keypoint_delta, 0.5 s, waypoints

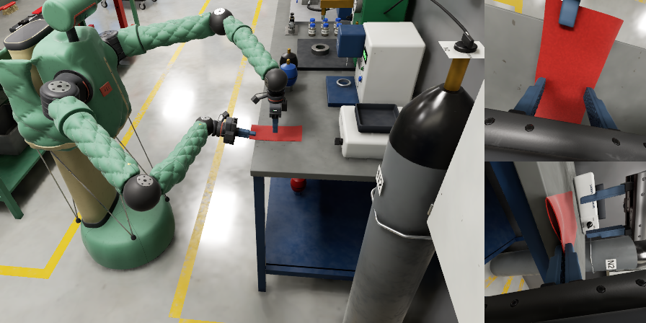R -4 948 1290, 98 17 -13, 17 -98 -3, 3. L 92 908 1298, 0 100 -1, 11 1 99, 60. Camera 1813, -3 65 76, 100 5 0

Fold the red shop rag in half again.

R519449497477553503485565503 L486422578460501528541501471
